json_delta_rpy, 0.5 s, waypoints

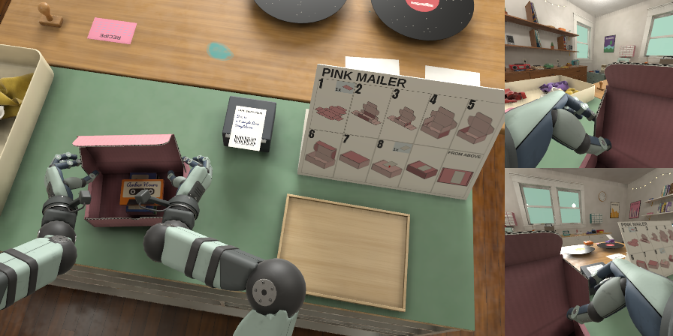R 628 -115 152, 71 41 -58, 59 -79 17, 38, tips 11 4 105, 18 46 107, 1 63 106, -15 68 106. L 623 110 152, 72 -38 -58, -57 -81 -17, 36, tips 12 -4 104, 18 -42 106, 11 -64 105, -11 -74 102. Base. Camera 224 -263 1100, 38 0 -92, 1 -100 1

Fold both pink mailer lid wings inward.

{"right": {"position": {"x": -0.2, "y": 15.3, "z": 0.4}, "rotation": {"roll": 3.6, "pitch": 0.7, "yaw": 0.6}, "thumb": {"thumb_x": -0.1, "thumb_y": -0.2, "thumb_z": 0.1}, "index": {"index_x": -0.1, "index_y": -1.3, "index_z": -0.1}, "middle": {"middle_x": 0.0, "middle_y": 0.2, "middle_z": 0.1}, "ring": {"ring_x": -0.1, "ring_y": 0.3, "ring_z": 0.0}}, "left": {"position": {"x": -0.1, "y": 0.0, "z": 0.2}, "rotation": {"roll": -3.7, "pitch": 0.6, "yaw": 0.9}, "grip": 0.44, "thumb": {"thumb_x": 0.1, "thumb_y": -0.1, "thumb_z": 0.0}, "index": {"index_x": 0.2, "index_y": -0.8, "index_z": 0.4}, "middle": {"middle_x": 0.0, "middle_y": -0.3, "middle_z": 0.1}, "ring": {"ring_x": 0.2, "ring_y": 0.6, "ring_z": -0.1}}}
